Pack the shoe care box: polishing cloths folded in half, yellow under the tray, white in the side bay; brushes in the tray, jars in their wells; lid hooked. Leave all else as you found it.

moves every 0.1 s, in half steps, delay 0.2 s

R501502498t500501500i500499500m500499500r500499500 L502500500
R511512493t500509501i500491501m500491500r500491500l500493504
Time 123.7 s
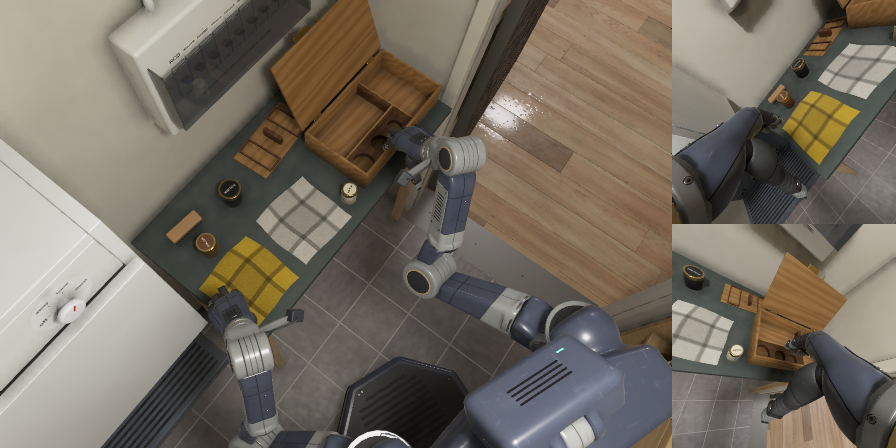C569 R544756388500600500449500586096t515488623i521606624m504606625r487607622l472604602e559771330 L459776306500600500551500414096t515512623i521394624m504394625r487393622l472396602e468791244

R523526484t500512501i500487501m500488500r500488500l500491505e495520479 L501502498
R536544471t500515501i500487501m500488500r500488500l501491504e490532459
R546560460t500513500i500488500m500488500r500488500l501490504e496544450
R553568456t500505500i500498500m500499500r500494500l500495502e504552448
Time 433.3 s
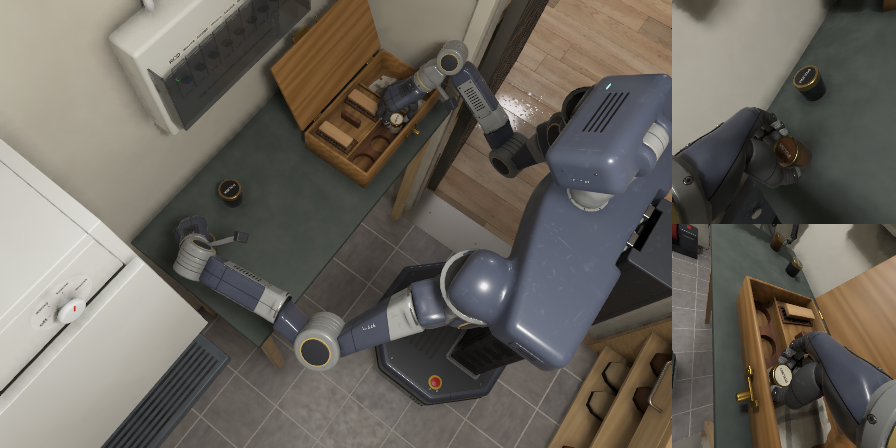C569 R550800445500600500403500475036t516519624i521571626m504571625r488564621l472567609e623792414 L429802357500600500537500407051t515487625i521421625m504421625r488421622l472417609e501758291

Rt500497500i500506500m500505500r500512500l500512500 Lt500496500i500505500m500505500r500505500
Rt499499500l500509500 Lt499500500i499500500m500505500r500505500l500504500
Rl500509499 Lt500495499i500502499m500500499r500504500l500506500
Rl500509499 Lt501487498i500506499m500501499l500506500
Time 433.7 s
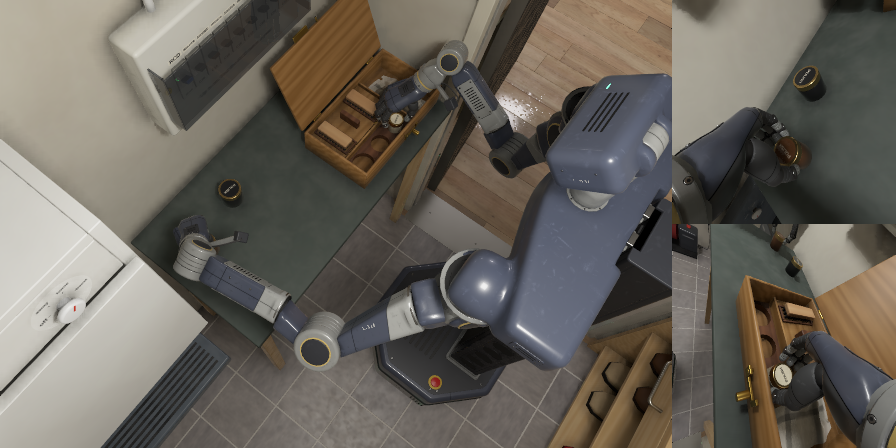C569 R550800445500600500403500476046t515517624i521578626m504577625r488577621l473575610e623792414 L429802357500600500537500407045t515485625i521425626m504426626r488427622l473422609e501758291

Ri500499499l500510499 Lt501479496i500510498m500503499
Rl499510499 Li499511498m500506499
Rt501498500l499510499 Lt501481496i499513498m500508498r500502500l500502500
Rl498510499 Lt502481496
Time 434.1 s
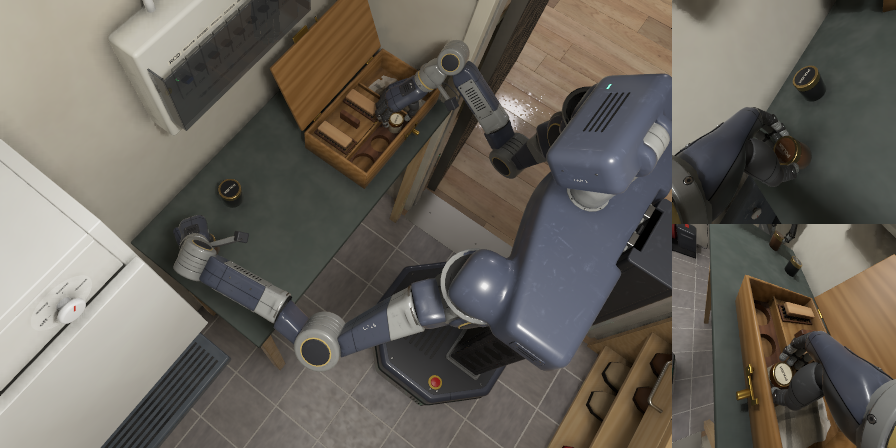C569 R550800445500600500403500476044t514518624i521577625m504578625r488578621l474577609e623792414 L429802357500600500537500407042t515482624i521425625m504424625r488430622l473428609e501758291

Rl498511499
Rl498511498
Rt502497500l497511498
Rt502496500l497512498
hold
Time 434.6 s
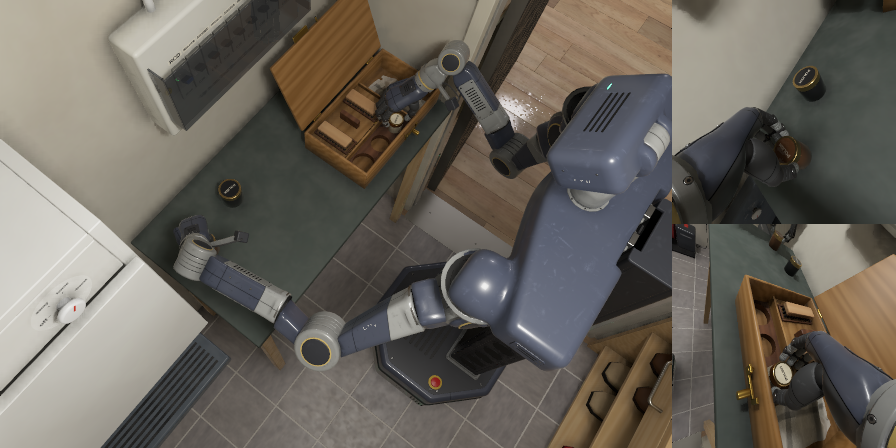C569 R550800445500600500403500476044t514518624i521577625m504578625r488578621l474577609e623792414 L429802357500600500537500407042t515482624i521425625m504425625r488431622l473429609e501758291

Rl496513498 L500502498
Rt502495500
Rl496514498
Rt503494500
Rl495514498
R497502497t503493501l495515498
R499492496
R499478496l494515497
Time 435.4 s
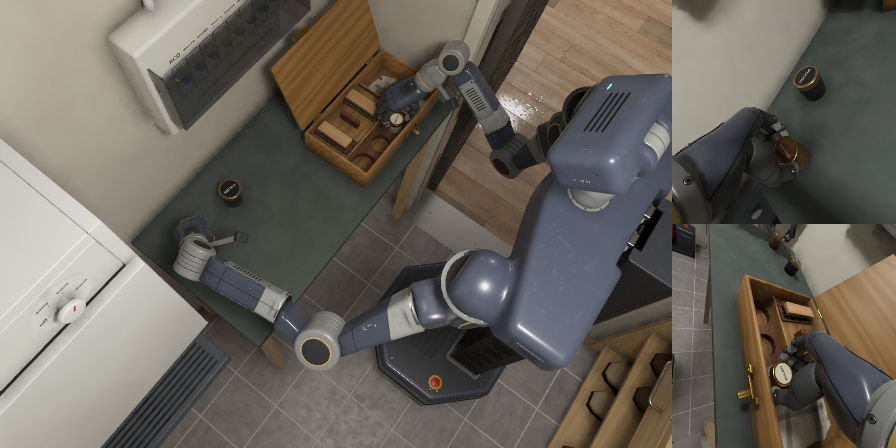C569 R550800445499600500403500476043t514518624i521577625m504578625r488578621l474578609e623792414 L429802357500600500537500407042t515482624i521425625m504425625r488431622l473429609e501757291

R501462496499500502500t504494500l495514497
R503452497498504507500l494511497
R507452494498506509500
R513456493498508511500t499503500l502492502
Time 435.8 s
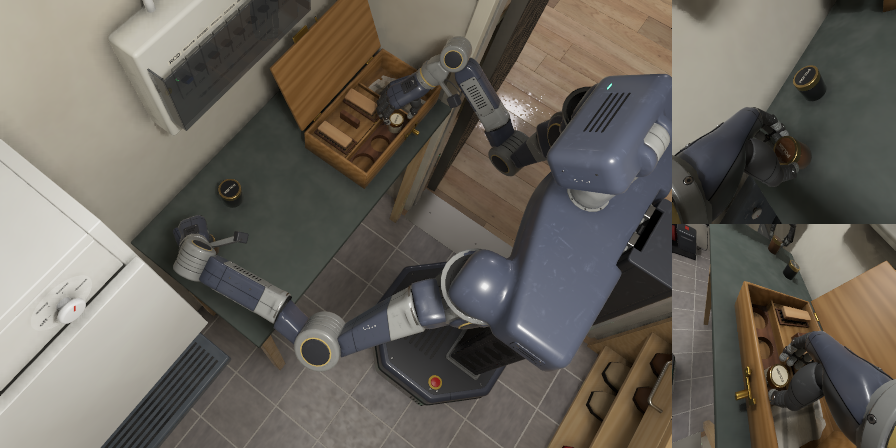C569 R550795445498600500403498476049t516513625i521577625m504578625r488578621l472587608e622791416 L429802357500600500537500407042t515482624i521425625m504425625r488431622l473429609e501757291

R510466491498506509500t498504500l504489502
R508480492497504505500t498504500l504489502
R505490495499502502500l502494501
R503494497
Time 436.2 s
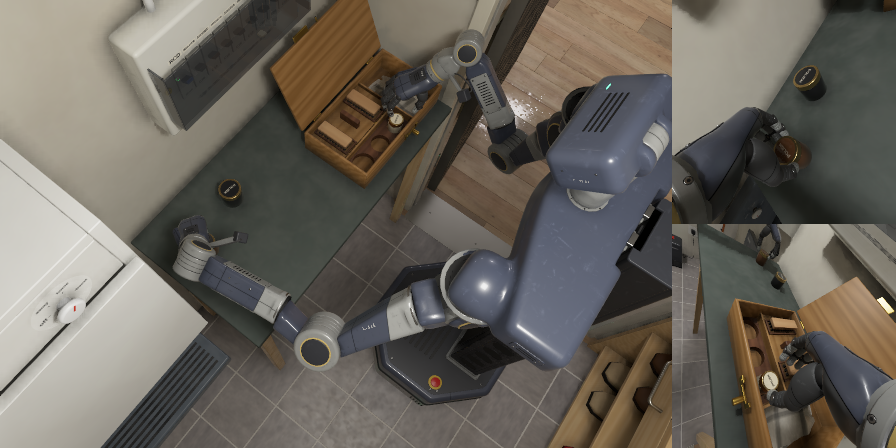C569 R552786444491600499402491481048t516514625i521577625m504578625r488578621l471586608e622791417 L429802357500600500537500407042t516482624i521425625m504425625r488431622l473429609e501758291

hold
hold
hold
R507500494499502506500 L504478501
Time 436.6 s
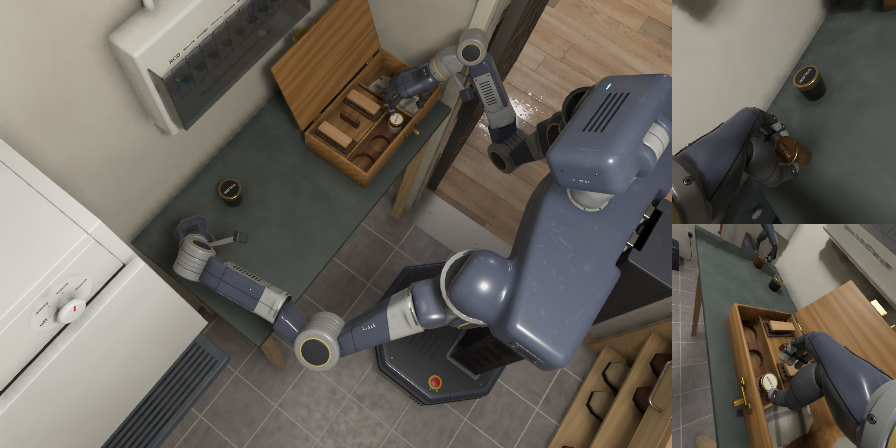C569 R552784443490600498402490482046t515516625i521577625m504578625r488578621l473580609e622790417 L429802357500600500537500407042t516482624i521425625m504425625r488431622l473429609e501758291

R513498487498506511500 L512452505
R522498478497508513500t500501500 L529434518500504500500e492480485
R525498475497508515500 L549430533500510500500e493480487
R527500477498510519500 L567440546500510500500e498490492
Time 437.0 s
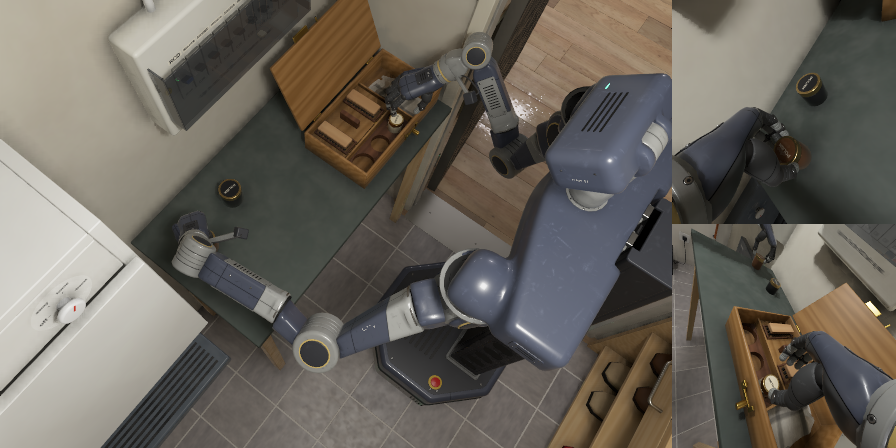C569 R554783440484599498402484486046t515516625i521577625m504578625r488578621l473580609e624793411 L432794359500600500536500407042t516482624i521425625m504425625r488431622l473429609e500755289

R527500477498510519500 L577456554500510500500
R528502479498510519500 L581470557500510500500
R528504479498508519500 L584476558500510500500t500481496
R530508480498506519500 L584482560500512498500e497502513
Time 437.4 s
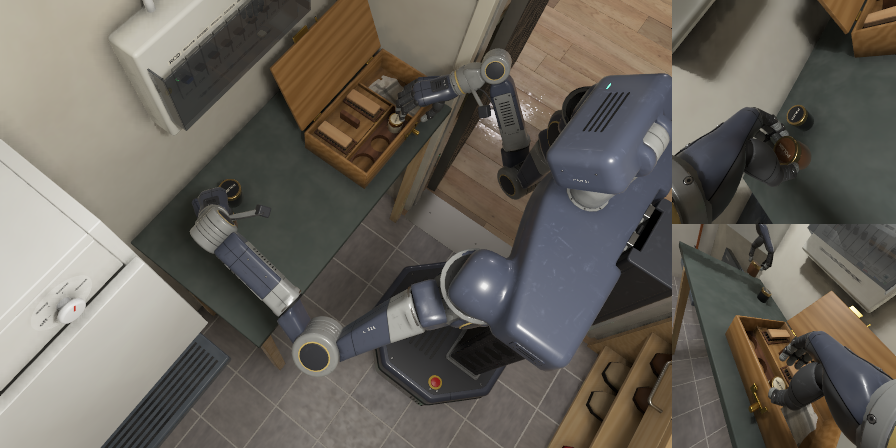C569 R559783436472596498404472492046t515516625i521577625m504578625r488578621l473580609e628795400 L445784368500600500530500405042t516482624i521425625m504425625r488431622l473429609e500754288

R530510480500506518500 L586484559500514498500e496500517
R528512481500506518500 L586486559500514500500e495502522
R528514481498506519500 L586490559502514500500e496502526
R529518483498506519500 L586490558502512500500
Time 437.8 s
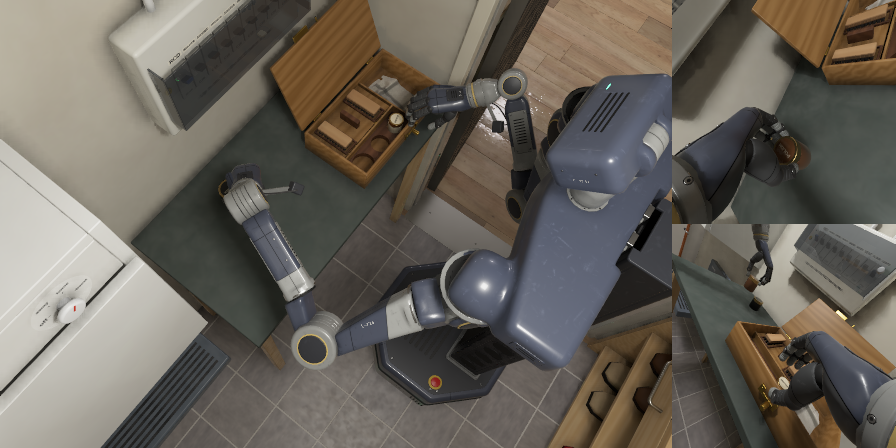C569 R564784432458591500409458498046t515516625i521577625m504578625r488578621l473580609e631796383 L463780382500600499521499402042t515482624i521425625m504425625r488431622l473429609e499755291

R527518485500506516500 L586492558500512500500
R522514489501504512500 L588494559500514500500
R515510492500504508500 L588494559500514500500
R507508496499502504500 L590496559500512498500e493492547
